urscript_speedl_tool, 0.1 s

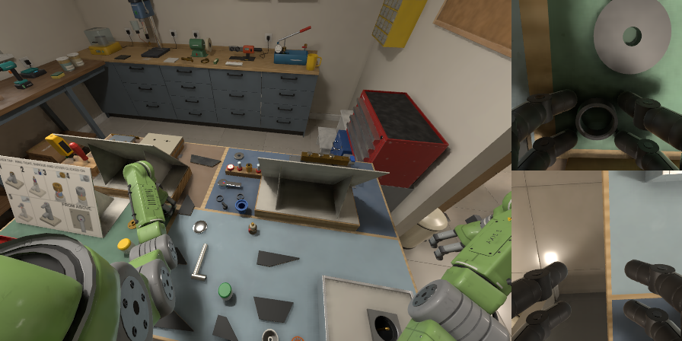R 586 592 210, 0 100 0, -98 0 19, 44, tips 18 -30 146, 18 30 147, -18 30 147, -18 -30 147. L -410 748 450, 0 100 0, -99 0 16, 31, tips 18 24 147, 18 -24 146, -18 -24 147, -18 23 147. Base. Head 11 47. Camera 763, 0 73 68, 100 0 0

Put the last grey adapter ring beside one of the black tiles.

speedl(in_tool([0.000, 0.000, 0.000, 0.00, 0.00, 0.00]), a=5) # right
rq_move(164) # right
set_thumb([0.000, 0.000, 0.000]) # right
set_index([0.000, 0.000, 0.000]) # right
set_middle([0.000, 0.000, 0.000]) # right
set_ring([0.000, 0.000, 0.000]) # right
speedl(in_tool([0.000, 0.000, 0.000, 0.00, 0.00, 0.00]), a=5) # left
rq_move(225) # left
set_thumb([0.000, -0.046, 0.000]) # left
set_index([0.000, 0.045, 0.000]) # left
set_middle([0.000, 0.046, 0.000]) # left
set_ring([0.000, -0.045, 0.000]) # left
set_base([0.000, 0.000, 0.00])
set_head([0.00, 0.00])
